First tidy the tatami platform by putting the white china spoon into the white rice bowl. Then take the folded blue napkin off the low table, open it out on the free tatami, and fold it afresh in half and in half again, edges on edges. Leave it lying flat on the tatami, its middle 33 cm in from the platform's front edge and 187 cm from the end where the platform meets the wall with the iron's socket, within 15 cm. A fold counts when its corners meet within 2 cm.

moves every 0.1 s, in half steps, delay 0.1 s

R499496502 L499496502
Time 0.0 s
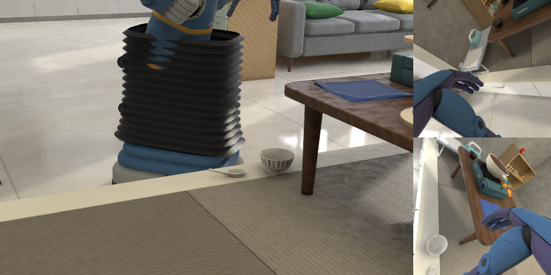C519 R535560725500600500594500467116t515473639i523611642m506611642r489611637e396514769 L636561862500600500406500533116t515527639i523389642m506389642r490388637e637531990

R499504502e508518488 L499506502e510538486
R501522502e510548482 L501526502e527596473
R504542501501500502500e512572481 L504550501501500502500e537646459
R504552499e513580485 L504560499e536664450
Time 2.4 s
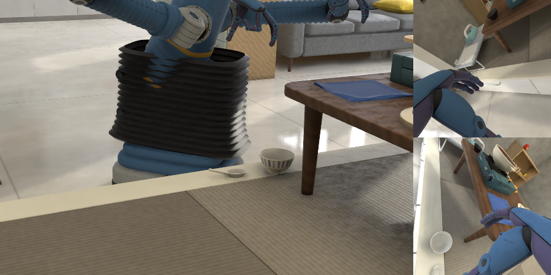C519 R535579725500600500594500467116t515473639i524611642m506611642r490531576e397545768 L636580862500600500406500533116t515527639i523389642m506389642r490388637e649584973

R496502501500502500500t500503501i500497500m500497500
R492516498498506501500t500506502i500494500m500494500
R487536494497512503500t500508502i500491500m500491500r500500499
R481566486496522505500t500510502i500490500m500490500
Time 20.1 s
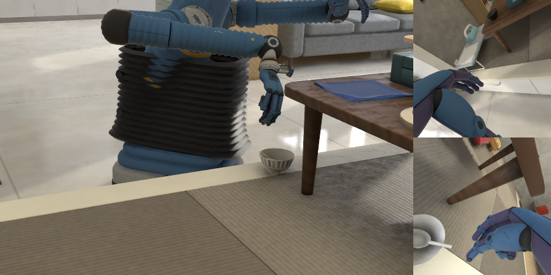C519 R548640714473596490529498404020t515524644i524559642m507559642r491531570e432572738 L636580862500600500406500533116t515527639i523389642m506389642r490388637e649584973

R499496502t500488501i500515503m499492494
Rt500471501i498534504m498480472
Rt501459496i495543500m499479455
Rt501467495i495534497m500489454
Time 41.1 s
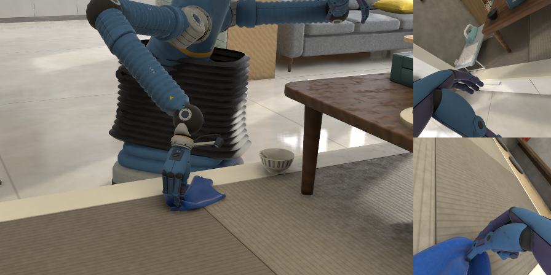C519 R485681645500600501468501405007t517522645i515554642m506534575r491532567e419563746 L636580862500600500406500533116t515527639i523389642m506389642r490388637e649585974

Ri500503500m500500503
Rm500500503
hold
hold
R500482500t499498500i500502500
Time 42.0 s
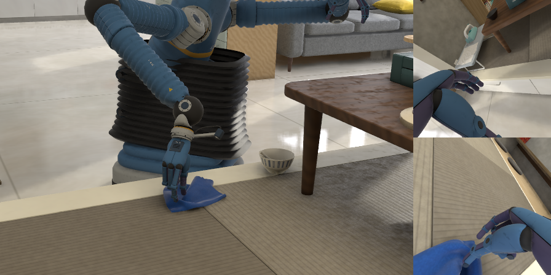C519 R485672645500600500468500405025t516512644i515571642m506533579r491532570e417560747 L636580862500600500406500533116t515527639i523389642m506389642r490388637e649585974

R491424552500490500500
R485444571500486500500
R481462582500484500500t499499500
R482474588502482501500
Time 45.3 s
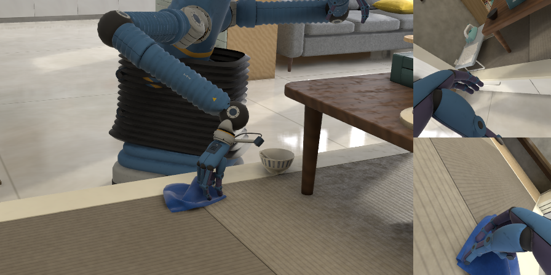C519 R510682662501600502434502425017t516518645i515563642m506535580r491531570e429574739 L636580862500600500405500533116t515527639i523389642m506389642r490388637e649585974

R499502502t499502500
hold
Rt499503500
hold
R504502501
R509502498t498503500i499501500
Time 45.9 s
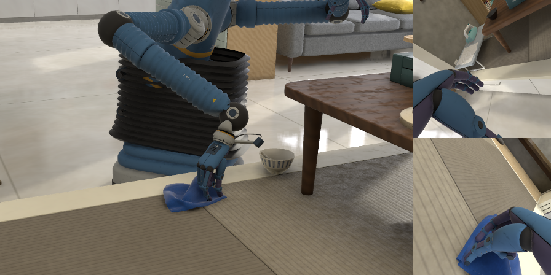C519 R510682662501600502434502425017t515517644i515563642m506535580r491531570e429575739 L636580862500600500406500533116t515527639i523389642m506389642r490388637e649585973

R521502492498502499500t499504500
R538502484498504499500
R550502480500506500500t499503500
R553502478499506502500i500500499
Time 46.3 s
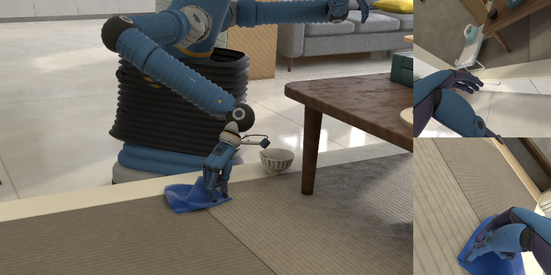C519 R515682659502600502433503426015t515519644i514564642m506535580r491531570e432578737 L636580862500600500406500533116t515527639i523389642m506389642r490388637e649585973

R553502478498506501500
R552502480498506499500
R553502478498506499500
R553502478498506501500
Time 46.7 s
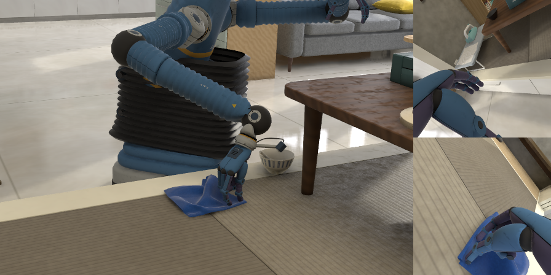C519 R526682654502600502429503429015t514520644i515564641m506535580r491531570e440588734 L636580862500600500406500533116t515527639i523389642m506389642r490388637e649585973

R545502482498506501500t500501500i501499501
R533502489
R518502495
hold
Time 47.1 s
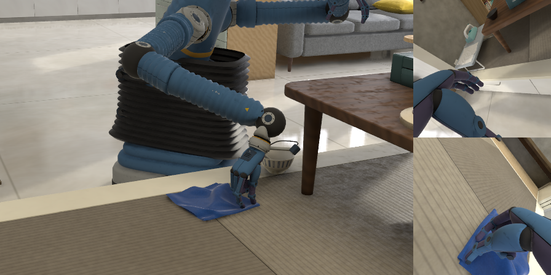C519 R534682650502600502427503431015t515520644i515564642m506535580r491531570e448597732 L636580862500600500406500533116t515527639i523389642m506389642r490388637e649585973

R502502501
Ri499500500
hold
Rt500501500
R499502502t499500500
Rt499500500
R499498502t499500500i500500499
R491488502t500501500
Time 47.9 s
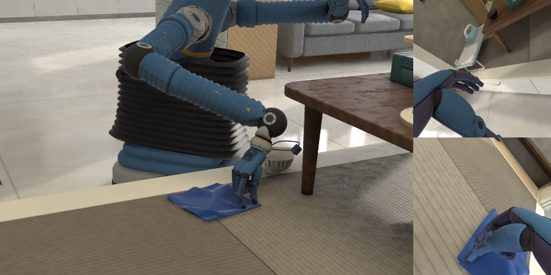C519 R534682650502600502427502431015t515519644i515564642m506535580r491531570e449598732 L636580862500600500406500533116t515527639i523389642m506389642r490388637e649585973

R479472502t500501500
R455450503500494500500t499501500i500500501
R435438508500486500500t499500500
R425452513500476500500
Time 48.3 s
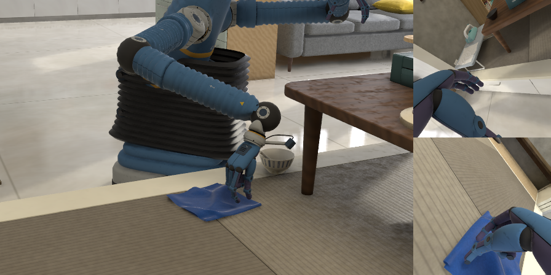C519 R528676650501600502429502429016t516519644i515564642m506535580r491531570e444593733 L636580862500600500406500533116t515527639i523389642m506389642r490388637e649585973

R425476519500468500500e436434525
R427490520500466500500e441434528
R430492518501466498500e447436530
R429492520502466501500
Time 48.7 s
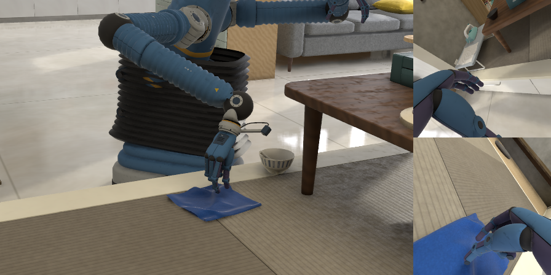C519 R513672654501600501447501415016t516518644i515564643m506535580r491531570e429576739 L636580862500600500405500533116t515527639i523389642m506389642r490388637e649584974

R429490520500466500500
R428490518500466500500
R430494518501468498500
R434504518501470498500
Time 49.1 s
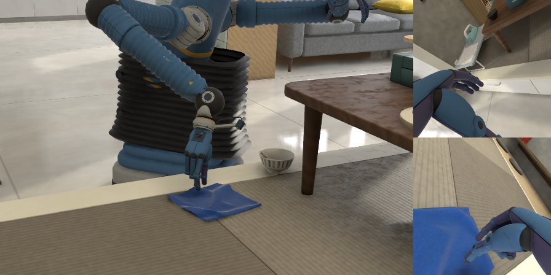C519 R498671657500600502470502405016t516518644i515564643m506535580r491531570e418561747 L636580862500600500406500533116t515527639i523389642m506389642r490388637e649585973

R443516516500472500500
R462528509500482500500
R481534507501492498500t499501499
R495536503e508526486
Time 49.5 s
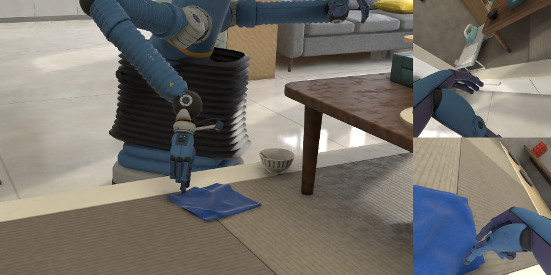C519 R488676660500600502486502401016t516518644i515564643m506535580r491531570e413554752 L636580862500600500406500533116t515527639i523389642m506389642r490388637e649585973

R498530501500500500500e511528485
R499520502e510522486 L499496504
R499510502t499498499
R499502502
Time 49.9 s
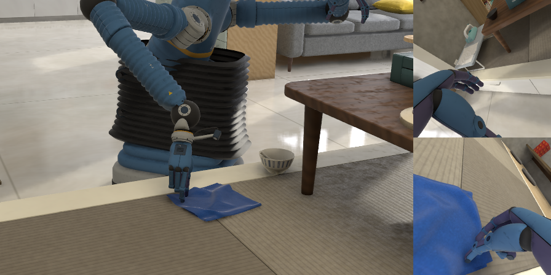C519 R487682660500600502486502401014t516521644i515564643m506535580r491531570e414557751 L636580862500600500406500533116t515527639i523389642m506389642r490388637e649585973

Rt498498500
Rt498497500
Rt497497500i500500499
hold
R499502504
R493502508500502500500
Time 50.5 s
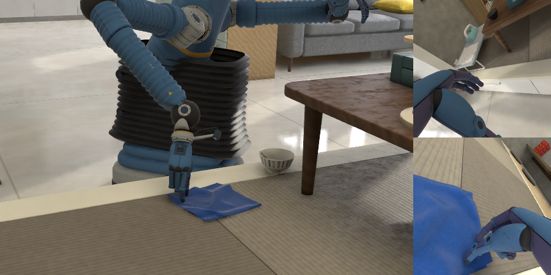C519 R487682660500600502486502401015t516519645i515564642m506535580r491531570e414557750 L636580862500600500406500533116t515527639i523389642m506389642r490388637e649585973

R484502518500504500500i500500501
R472502529499508502500t497499500
R464502537499512502500t498502500i500499500
R460502542500512500500t499506500i500496498m500500497r500501497
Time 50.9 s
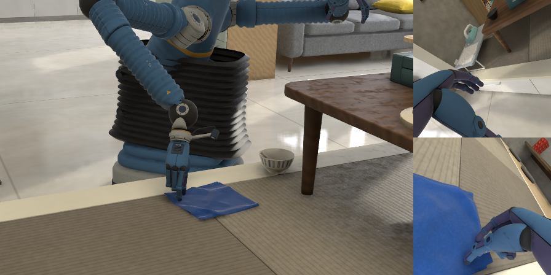C519 R485682663500600503483503401016t516518645i515564642m506534580r491531570e412555752 L636580862500600500406500533116t515527639i523389642m506389642r490388637e649585973

R460502542500512500500t499505500i500497499m501500496r500500496
R460502542499512502500m501500496r500500496
R461502540499512502500m501500497r500501498
R460502542500512500500
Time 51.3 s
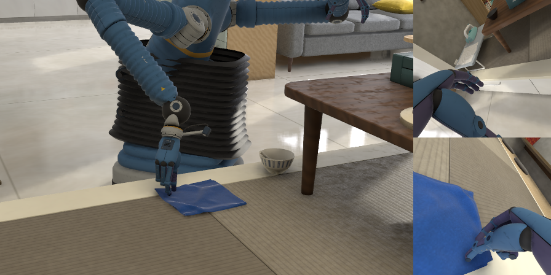C519 R477682671501600502474503403010t517523645i515561641m507535578r491532567e409550756 L636580862500600500406500533116t515527639i523389642m506389642r490388637e649585973

R464502537500512500500m500499498r500500501e486496512
R472502529499508502500m500499499
R484502518499504502500m500499500
Rr500500501
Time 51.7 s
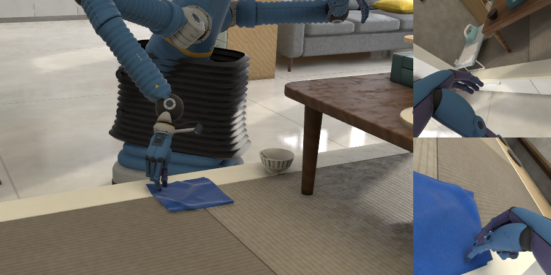C519 R470682678501600502467502406010t517523645i515561641m506535577r491532567e405547760 L636580862500600500406500533116t515527639i523389642m506389642r490388637e649585973

hold
Rm500499500r500500501
Ri500500501m500499501r500500501
Ri500499500
R499490504t498504500i500496499m500499499r500500499
R501476504498502499500t498505500i500495499m501500496r500501497
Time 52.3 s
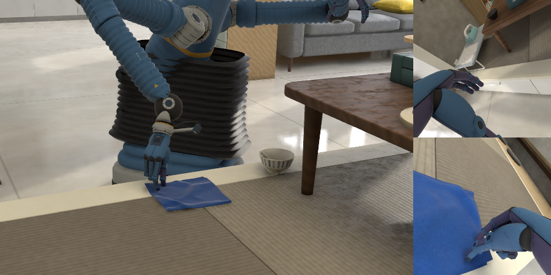C519 R469682679501600502466503406010t517523645i515561642m506535578r491532568e405546761 L636580862500600500406500533116t515527639i523389642m506389642r490388637e649585973

R510452509495510496500r500501496
R522434517492518491500t499498500i500502501m500500502r500499504
R530444524489526488500m500499504
R536472527489528486500t498497500
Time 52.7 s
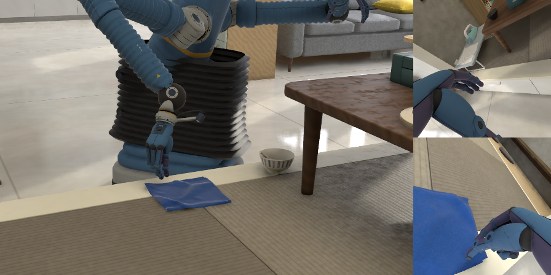C519 R472673681505600498458500409007t517525645i515559642m506535578r491532568e402543764 L636580862500600500406500533116t515527639i523389642m506389642r490388637e649585973

R538492526488530484500m500499502
R537502528488530484500
R537504530488530486500
R537506528488530486500
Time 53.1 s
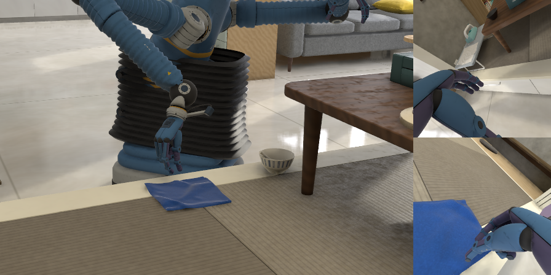C519 R481672686514598487439499421010t516523645i515560642m506535580r491531571e401546764 L636580862500600500406500533116t515527639i523389642m506389642r490388637e649585973

R537506528488530486500
R537506530489530486500
R539506529488530486500e517546470
R539506529488532486500
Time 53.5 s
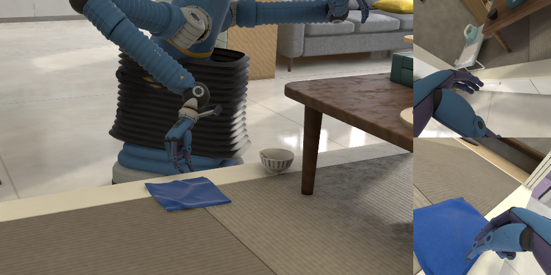C519 R489673691520595475423500436010t516523645i515560642m506535580r491531571e403552760 L636580862500600500406500533116t515527639i523389642m506389642r490388637e649585973

R539508529488532484500t499500499
R539506529488530484500
R530504524491522489500e518548474
R521502515493514494500e505554483
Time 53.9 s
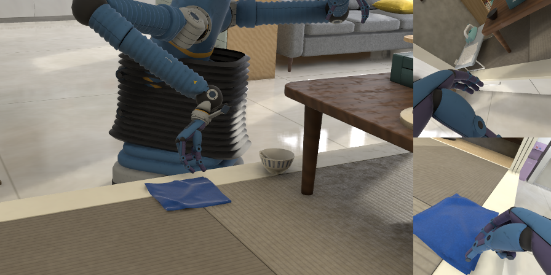C519 R497675696524589462411504455009t516523644i515560642m506535580r491531571e406560754 L636580862500600500406500533116t515527639i523389642m506389642r490388637e649585973

R508498507497508497500m500500502e501540490
hold
L499496502
hold
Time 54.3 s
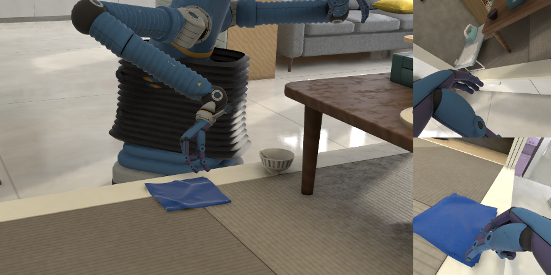C519 R499675697524588459409505459009t516524644i515560642m506535580r491531571e406567753 L636580862500600500406500533116t515527639i523389642m506389642r490388637e649585973

R499498502t499499499
hold
hold
R496498501
R492502500
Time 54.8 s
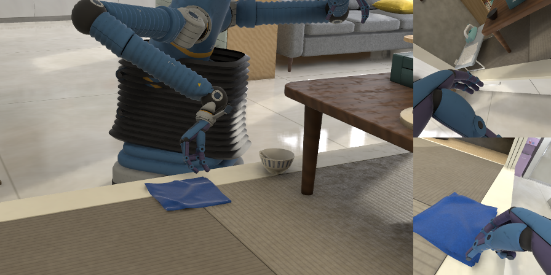C519 R499676697523588459409505459008t517525644i515560642m506535581r491531571e406567753 L636580862500600500406500533116t515527639i523389642m506389642r490388637e649585973

R490510499e499518498
R487518500e497526497
R490522499e502528494
R494518500e504526493
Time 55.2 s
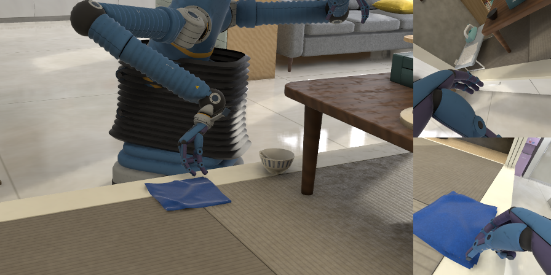C519 R497679697523588459409505459008t517525644i515560642m506535581r491531571e404569753 L636580862500600500406500533116t515527639i523389642m506389642r490388637e649585973

R498512501e504522493
R499504502e506516493
R499500502e506510493
hold
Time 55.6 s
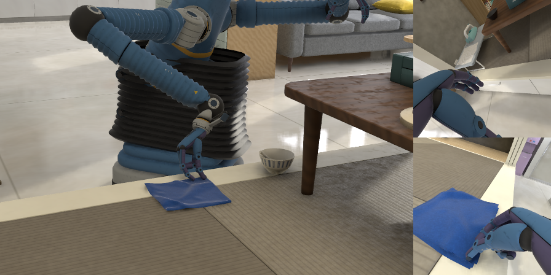C519 R497682697523588459409505459008t517525644i515560642m506535581r491531571e404573753 L636580862500600500406500533116t515527639i523389642m506389642r490388637e649585973

Rt498497499
Rm500499500
Rt497497500
Rt498503500i500498500
Rt498505499i499496500
hold
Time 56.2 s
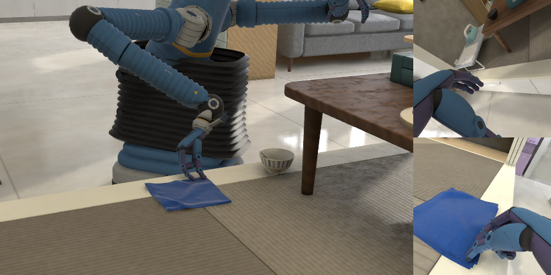C519 R497682697523588459409505459007t516525644i516559642m506535580r491531571e404573753 L636580862500600500406500533116t515527639i523389642m506389642r490388637e649585973

Rt499505499i500496500
Rt499505499i500495500
Rt499505499
Rt499505499i500495500
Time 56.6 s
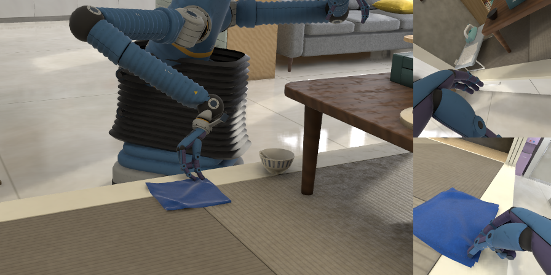C519 R497682697523588459409505459000t516532644i515554642m506535580r491531571e404573753 L636580862500600500406500533116t515527639i523389642m506389642r490388637e649585973

Rt499505499i500495500
Rt498505499i500495500
Rt498505499i500495500
Ri500499499
Rt498502500i500496498
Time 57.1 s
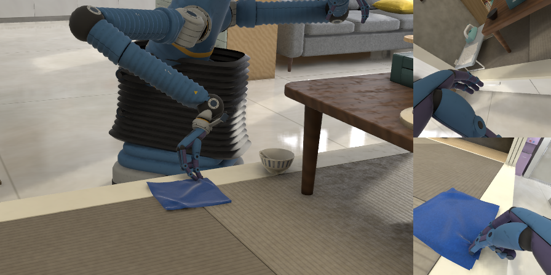C519 R497682697523588459409505459000t516536643i515551643m506535581r491531571e404573753 L636580862500600500406500533116t515527639i523389642m506389642r490388637e649585973

Rt499506500i501492497m501499497r500501497
Rm501500496r500500496
Rr500500496
Rt499507499m500500496r500501496
Rm500500496r500501496
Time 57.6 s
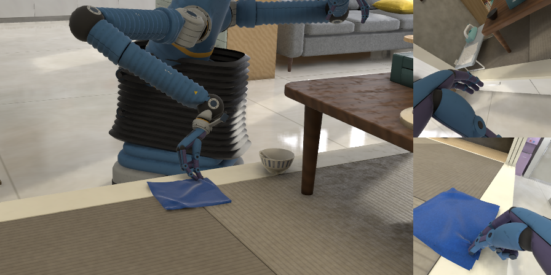C519 R497682697523588459409505459000t516535644i515550643m507535579r491532566e404573753 L636580862500600500406500533116t515527639i523389642m506389642r490388637e649585973

Rr500501497
Rm500500496r500501498
hold
Rm500500496r500501499
R501492498
R504486493502500501500m500500496
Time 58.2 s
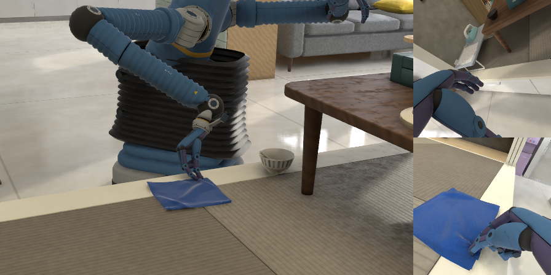C519 R497682697523588459409505459000t516535644i515550643m506535577r491534562e404573753 L636580862500600500406500533116t515527639i523389642m506389642r490388637e649585973

R507472485504498501500
R510462482503498503500
R510456480503498503500m501500496
R511456478503496503500
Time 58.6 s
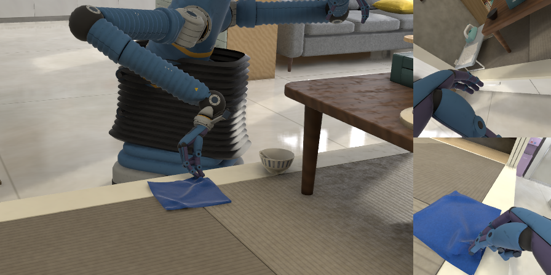C519 R498678694523589461409505458000t516535644i515550643m506535576r491534562e403573753 L636580862500600500406500533116t515527639i523389642m506389642r490388637e649585973

R509456478503496503500
R510458480503498503500m500500496
R507468483503498503500
R505478489
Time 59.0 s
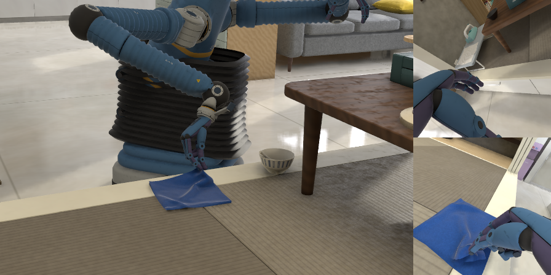C519 R500670690521591464410504456000t516535644i515550643m507535576r491534562e403572753 L636580862500600500406500533116t515527639i523389642m506389642r490388637e649585973

R501488496m500500496
hold
hold
Rm500500496
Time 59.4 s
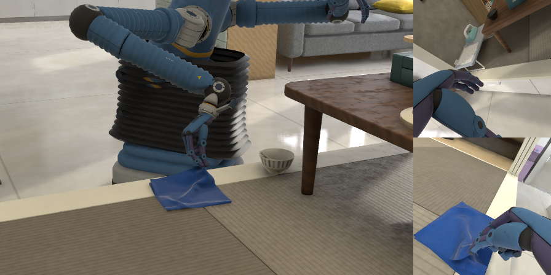C519 R501668688521591465410504456000t516535644i515550643m506535574r491534562e404572753 L636580862500600500406500533116t515527639i523389642m506389642r490388637e649585973

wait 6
R505486491504500501500
R511474476507498504500e517516486
R521456450514496510500e530522476
R530442430519494514500e548524464
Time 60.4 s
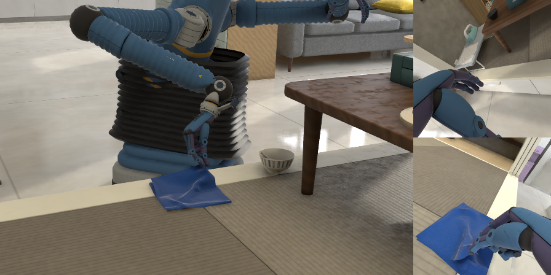C519 R502665686520592468411504455000t516535644i515550643m506535573r491534562e404573753 L636580862500600500406500533116t515527639i523389642m506389642r490388637e649585973

R536440415522492517500e561532456
R538448409524490518500
R542464404524490518500
R542476402524492518500
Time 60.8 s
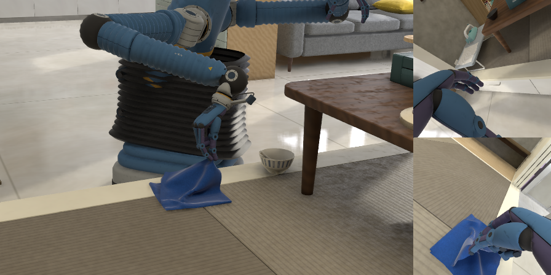C519 R509655670510598484413501451000t516535644i515550643m506535573r491534562e415579745 L636580862500600500406500533116t515527639i523389642m506389642r490388637e649584973

R542490402524492518500
R541500406521490515500
R537510413517490512500
R533518420512492510500
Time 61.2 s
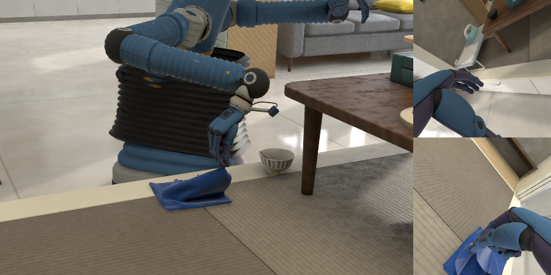C519 R517653650499600503416501445000t516535644i515550643m506535573r491534562e437588735 L637580862500600500406500533116t515527639i523389642m506389642r490388637e649585973

R532528430506494508500
R527534439503494505500
R523536446501494504500
R521538452
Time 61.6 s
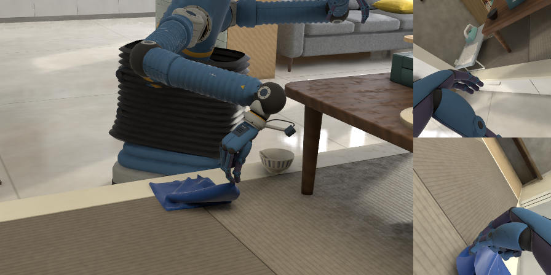C519 R523660635493599512419501441000t516535644i515550643m506535573r491534562e457596730 L637580862500600500406500533116t515527639i523389642m506389642r490388637e649585974

R520540454498496501500
R518542455496496501500
R517542457496496499500
R519542458496496499500
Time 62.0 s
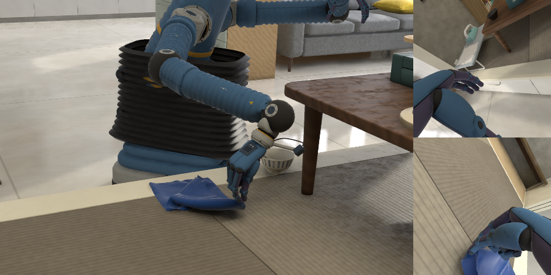C519 R528669625491599513421501439000t516535644i515550643m506535573r491534562e471603729 L637580862500600500406500533116t515527639i523389642m506389642r490388637e649584974

R517540457496494501500
R518538460
R514528469
R508516481496498501500
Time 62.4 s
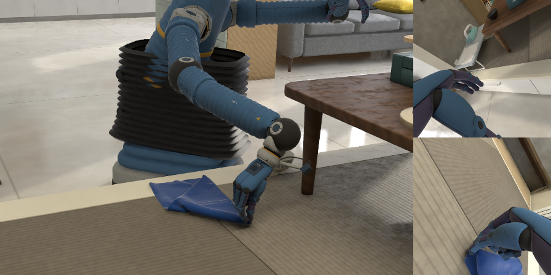C519 R532678616491599513423501436000t516535644i515550643m506535573r491534562e487608729 L636580862500600500406500533116t515527639i523389642m506389642r490388637e649584974

R500504492
hold
hold
hold
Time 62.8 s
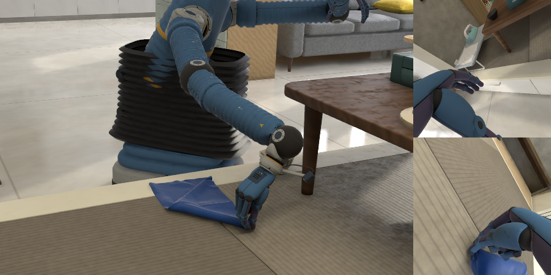C519 R533681613491599511423500436000t516535644i515550643m506535573r491534562e494610730 L636580862500600500406500533116t515527639i523389642m506389642r490388637e649584974

hold
Rt499504500i500495498m501500498r500499501
Rt499497501i500502499m500499502r500498504
R499494504t499489501i500509499m500500503r500499507
Rt498487501i500511500m500500503r500499507
